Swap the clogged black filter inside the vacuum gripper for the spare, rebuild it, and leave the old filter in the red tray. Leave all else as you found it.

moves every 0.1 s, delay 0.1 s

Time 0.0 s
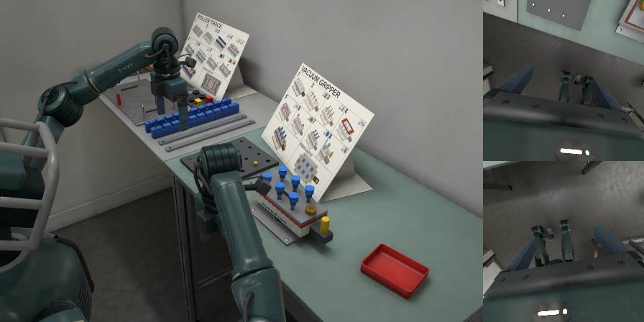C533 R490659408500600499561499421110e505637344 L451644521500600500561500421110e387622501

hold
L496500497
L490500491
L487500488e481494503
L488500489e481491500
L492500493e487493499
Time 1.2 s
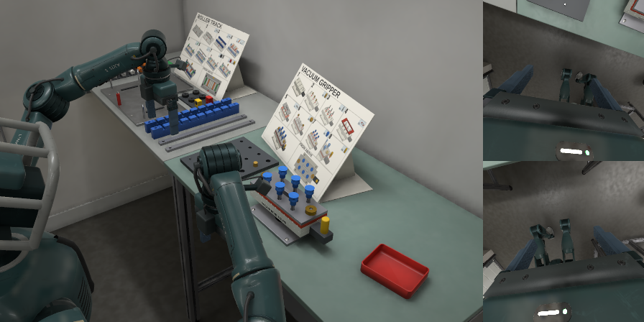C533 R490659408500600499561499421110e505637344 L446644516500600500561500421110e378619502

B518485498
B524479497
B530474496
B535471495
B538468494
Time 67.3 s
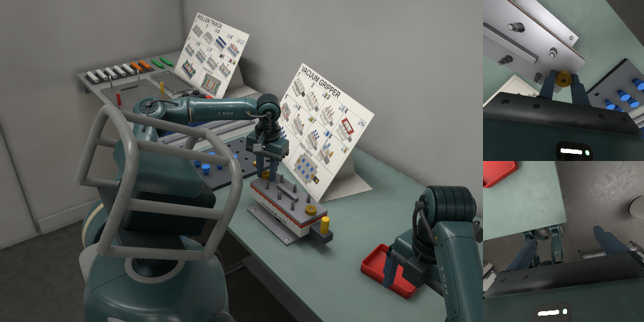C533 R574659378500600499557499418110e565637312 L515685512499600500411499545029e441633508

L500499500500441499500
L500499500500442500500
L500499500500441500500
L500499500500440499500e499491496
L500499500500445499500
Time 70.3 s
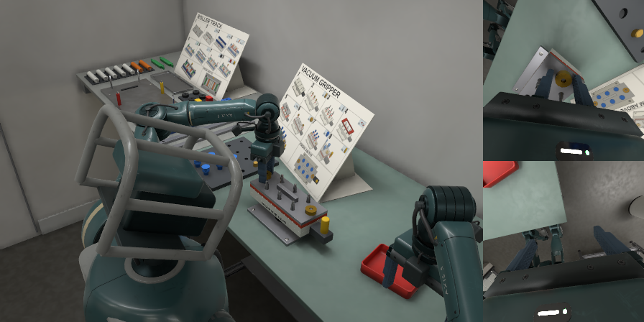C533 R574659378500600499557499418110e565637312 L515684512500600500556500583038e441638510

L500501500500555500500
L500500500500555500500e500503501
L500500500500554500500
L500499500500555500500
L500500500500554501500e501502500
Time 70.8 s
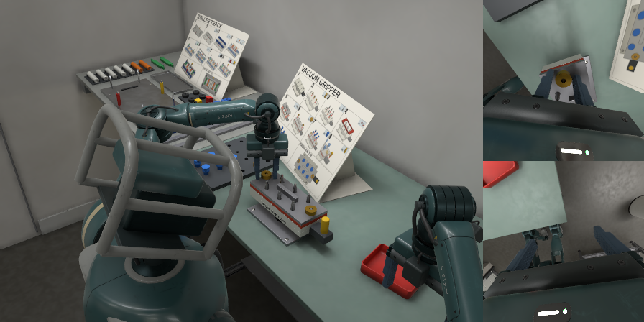C533 R574659378500600499557499418110e565637312 L515684512500600500600500494038e441640511

L500500500501554500500
L500500500501554500500
L500501500500551500500
L500500500500532500500
L500500500500511500500
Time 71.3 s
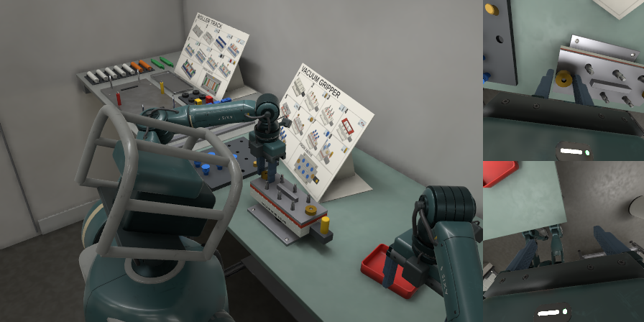C533 R574659378500600499557499418110e565637312 L515684512500600500547500412038e441643511

hold
hold
L500500500500494500482
L500500500500486500500
L500500500500468500500e500495499
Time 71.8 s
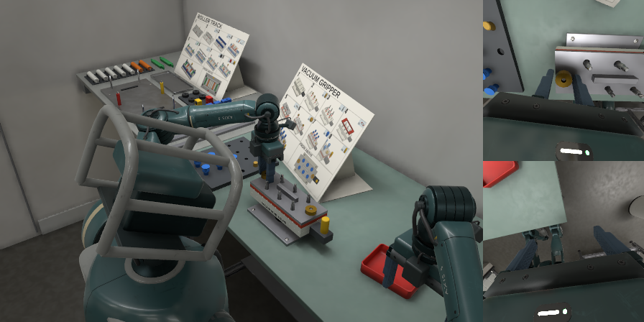C533 R574659378500600499557499418110e565637312 L515684512500600500542500409033e441643511

L500500500500450500500
L500500500500443500500
L500500500500442500500e499494498
L500500500500441500500
L500500500499441500500
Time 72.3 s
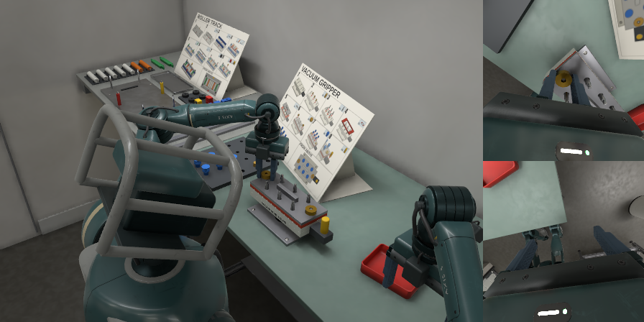C533 R574659378500600499557499418110e565637312 L515684512500600500597500474029e441640511

L500500500499441500500
L500500500500441500500e498493498
L500500500500441500500
L499500500500441500500
L499500500500441500500
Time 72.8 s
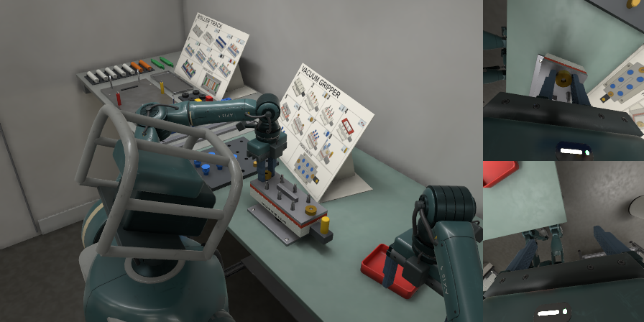C533 R574659378500600499557499418110e565637312 L516684512500600500566500575029e441638510

L499500500500441500500e499492497
L499500500500441500500
L499500500500441500500
L499500500500441500500
L499500500500441500500
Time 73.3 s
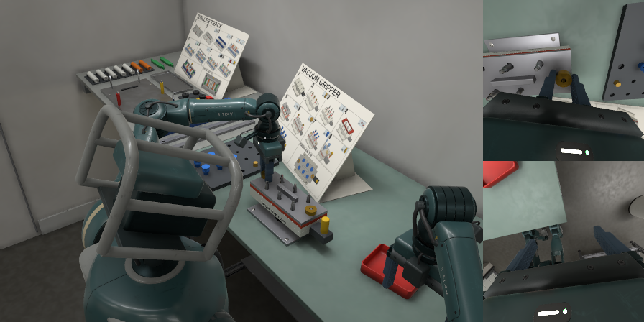C533 R574659378500600499557499418110e565637312 L516684512500600500461500592029e441635509

L499500500500441500500e499492497
L499500500500441500500
L499500500500442500500
L500499500500441500500
L500499500500441500500e500491496
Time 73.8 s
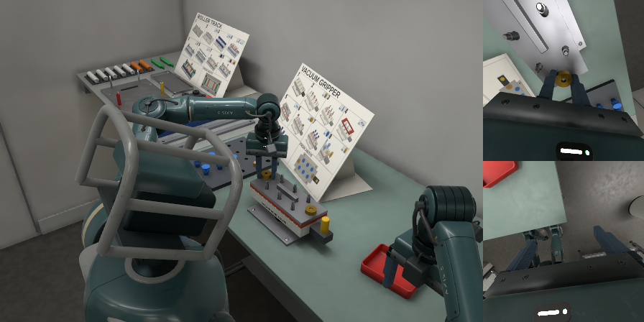C533 R574659378500600499557499418110e565637312 L515684512500600500400500506029e441632508

L500499500500441499500
L500499500500440499500
L500499500500445499500e500491495
L500499500500467500500
L500500500500488500500
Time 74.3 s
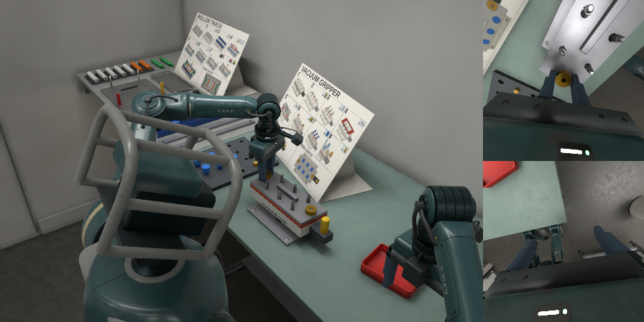C533 R574659378500600499557499418110e565637312 L515684512500600500449500414029e441627506

hold
hold
L500500500500506500514
L500500500500514500509
L500500500500531500500
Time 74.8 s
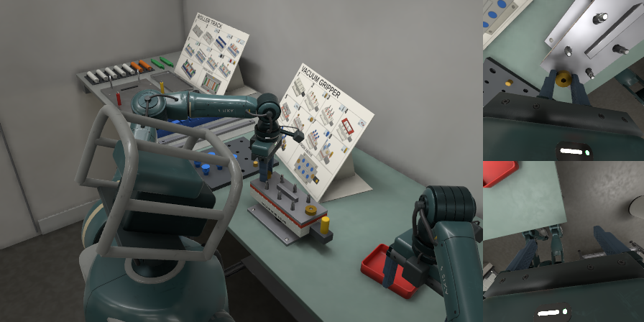C533 R574659378500600499557499418110e565637312 L515684512500600500456500410029e441627505

L500500500500547500500
L500500500500553500500
L500500500500554500500e499506503
L500500500500555500500
L500500500501556500500
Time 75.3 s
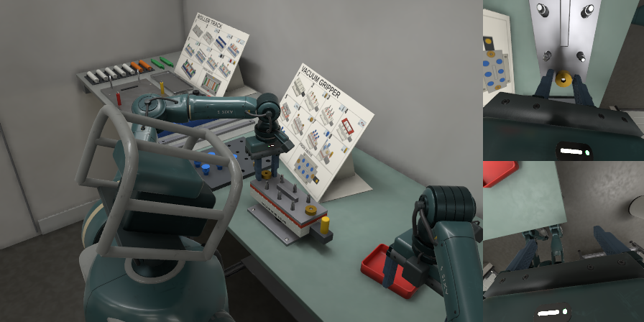C533 R574659378500600499557499418110e565637312 L515684512500600500404500472038e440631507

L500500500500555500500
L500500500500555500500e500504502
L500500500500555500500
L500500500500555500500
L500500500500555500500
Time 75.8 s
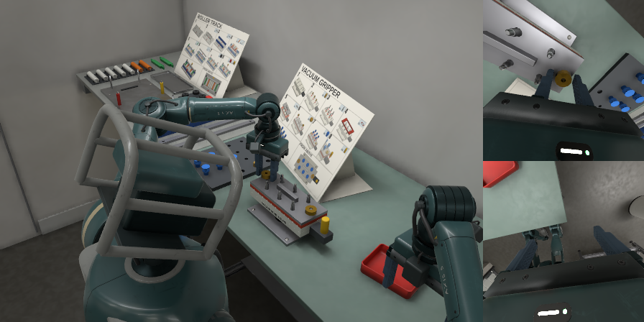C533 R574659378500600499557499418110e565637312 L515684512500600500428500569038e441634509

L500500500500555500500e500504501
L500500500500555500500
L500500500500555500500
L500500500500555500500
L500500500500555500500e500503501
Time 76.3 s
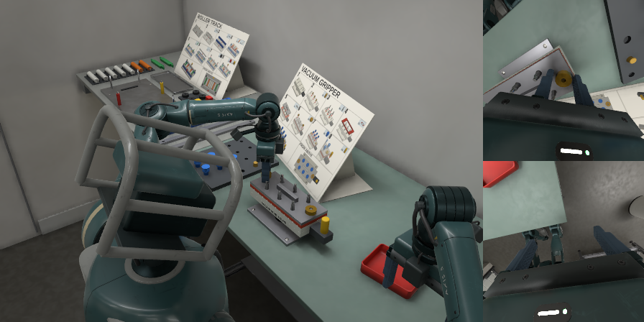C533 R574659378500600499557499418110e565637312 L515684512500600500524500597038e441637510

L500500500500555500500
L500500500500556500500
L500501500500555500500
L500500500500555500500e500502501
L500500500500555500500
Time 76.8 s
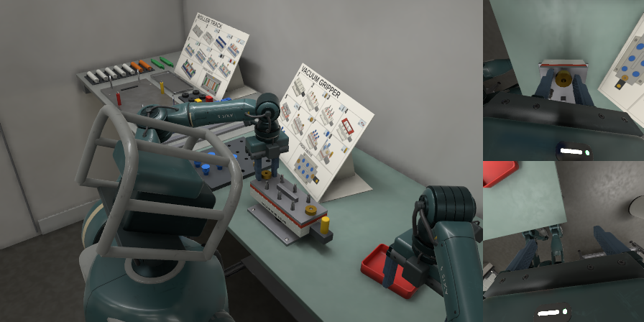C533 R574659378500600499557499418110e565637312 L515684512500600500596500527038e441640511

L500500500500551500500
L500501500500531500500
L500500500500511500500
hold
hold
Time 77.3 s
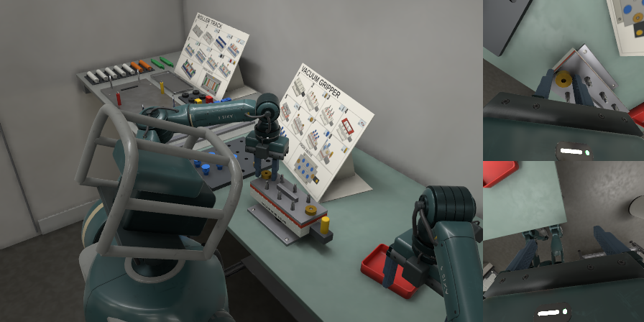C533 R574659378500600499557499418110e565637312 L515684512500600500591500458038e441641511

L500500500500494500482
L500500500500486500500
L500500500500469500500e499494498
L500500500500453500500
L500499500500446500500
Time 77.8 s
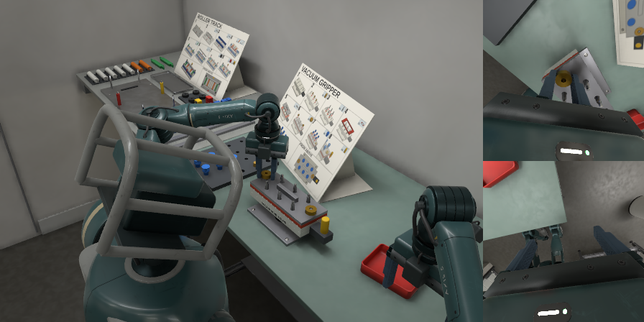C533 R574659378500600499557499418110e565637312 L515684512500600500598500482027e441640511

L500499500500444500500
L500499500500444500500
L499499500500444500490e499493498
L499499500500445500500
L499499500500444500500
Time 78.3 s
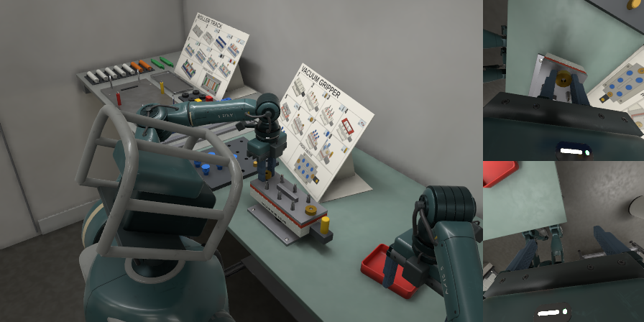C533 R574659378500600499557499418110e565637312 L516684512500600500565500576027e441638510

L499499500500444500500
L499499500500445500500e499492497
L499499500500445500500
L499499500500444500500
L499499500500444500500
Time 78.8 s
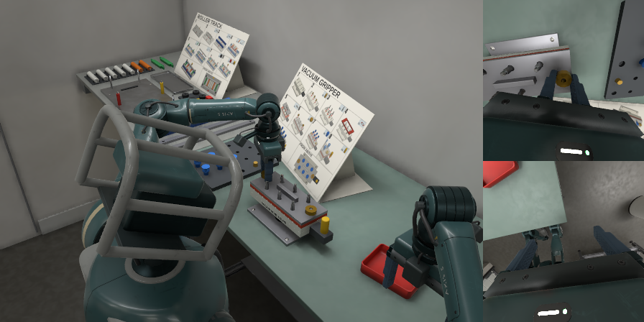C533 R574659378500600499557500418110e565637312 L516684512500600500466500594027e441635509

L499499500500444500500
L499499500500444500500e499492497
L499499500500445500500
L499499500500445500500
L500498500500445500500
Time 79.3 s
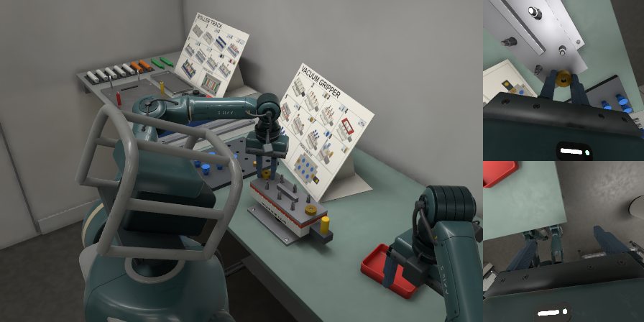C533 R574659378500600499557499418110e565637312 L515684512500600500401500517027e441632508

L500497500500445500500e499490495
L500497500500444499500
L500497499500444500500
L500499500500448500500
L500499500500468500500
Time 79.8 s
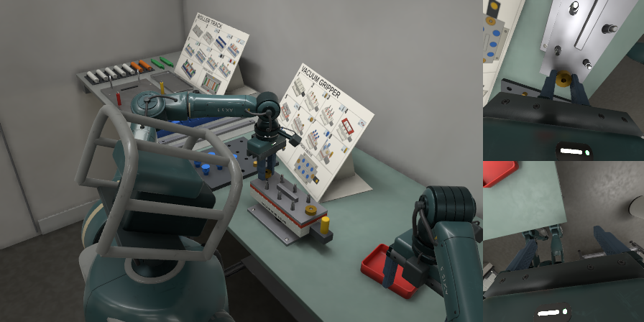C533 R574659378500600499557499418110e565637312 L515683512500600500437500422027e440628506

hold
hold
hold
L500494500
L499487500
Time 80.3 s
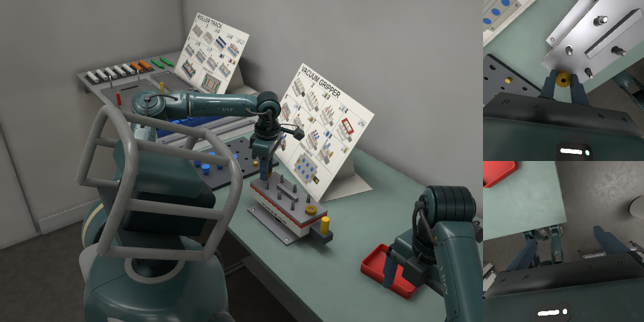C533 R574659378500600499557499418110e565637312 L515683512500600500461500408027e441627505

L498479501500502500500
L494475503500507500500
L486483507500519500500e487498500
L477495512500532500500e479505504
L473503514500541500500
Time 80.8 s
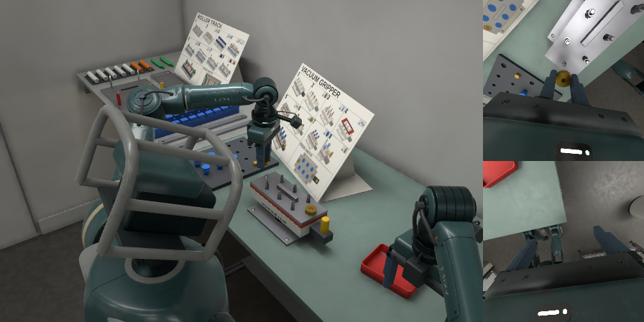C533 R574659378500600499557500418110e565637312 L512673513500600500449500414027e438625504

L473506514500544500500
L474507514500545501500
L474507514501546501500
L474507514501545500500
L474509513500545500500e477514502
